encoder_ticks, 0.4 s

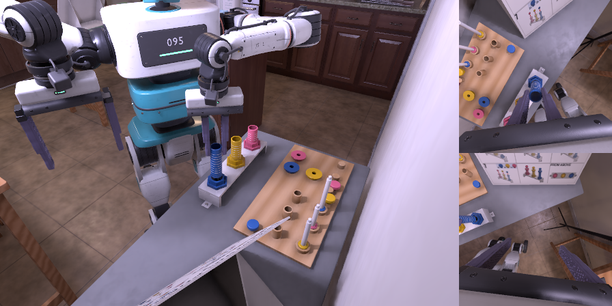R joints -27 127 40 111 -57 85 -140, 393 -299 247, 0 0 -100, 0 -100 0, 128. L joints 102 13 -91 93 102 -91 61, 417 -5 166, 0 0 -100, -33 -94 0, 31. Torso joints 379. Base. Camera 960 -245 626, -69 36 -62, 46 89 0
1739,3494,2503,3309,1397,3012,461,128,3206,2191,1013,3110,3206,1015,2746,31,379,0,0,2048

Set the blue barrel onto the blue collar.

1739,3494,2503,3308,1397,3012,461,128,3191,2193,1002,3120,3186,1031,2752,0,379,0,0,2048
